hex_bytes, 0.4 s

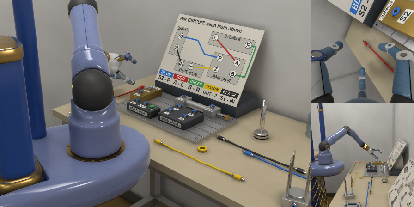R -117 642 1805, 57 60 56, -43 80 -42, 90, tips 0 -57 147, 43 25 147, -44 25 147. Base. Camera 731, 0 40 92, 100 0 0

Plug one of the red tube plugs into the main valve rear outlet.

7F58D191C80080080098480088180075A79F8018A279E801800800800
